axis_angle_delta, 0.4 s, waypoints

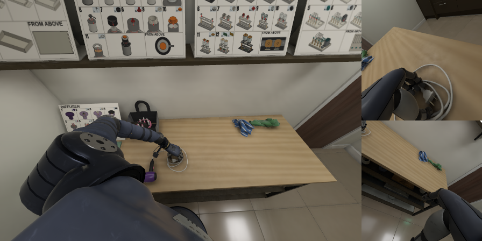R 313 -482 282, 0 0 -100, 87 50 0, 96, tips 15 -12 123, 21 106 124, 4 106 125, -13 107 122, -28 104 102. L 375 303 16, -6 -3 -100, -41 91 0, 45, tips 15 -17 124, 21 -78 126, 4 -77 125, -12 -72 122, -28 -74 109. Base. Head 37 49. Camera 112 47 846, 53 40 -75, 61 -80 0

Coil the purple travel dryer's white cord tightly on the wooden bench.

right position: 0.0 0.0 0.0; thumb: 0.0 0.0 0.0
left position: 0.2 0.6 -0.2; rotation: -0.01 0.02 -1.00 17.7; gripper: 4.5; thumb: 0.0 0.0 0.0; index: 0.0 0.1 0.0; middle: 0.0 0.0 0.1; ring: 0.0 0.1 0.0; little: 0.0 0.0 0.0
base: 0.0 0.0 0.0
